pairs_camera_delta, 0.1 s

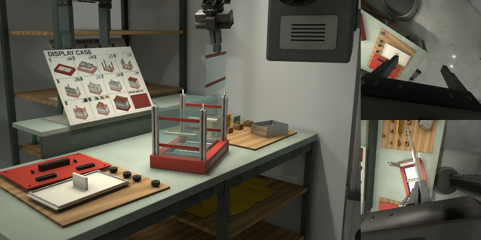R 116 -231 1347, 12 85 52, 93 8 -35, 4. L -180 -155 817, 0 98 22, -38 20 -90, 110. Base. Camera 454, 0 -98 -22

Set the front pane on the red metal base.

R: position x=+0 y=+4 z=+2 grip=-4 | L: position x=+0 y=+0 z=+0
